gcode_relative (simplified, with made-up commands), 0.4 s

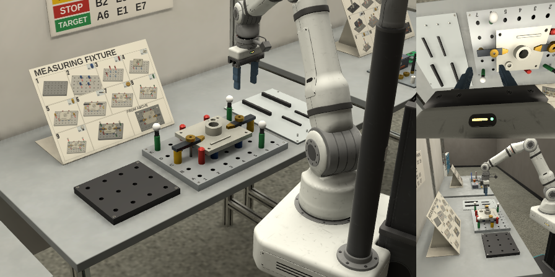R 491 -315 196, 1 0 -100, 25 97 0, 60. Camera -390 1185 949, 49 -72 -48, -83 -56 0

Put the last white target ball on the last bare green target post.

G91 G1 X-37.7 Y18.7 Z7.7
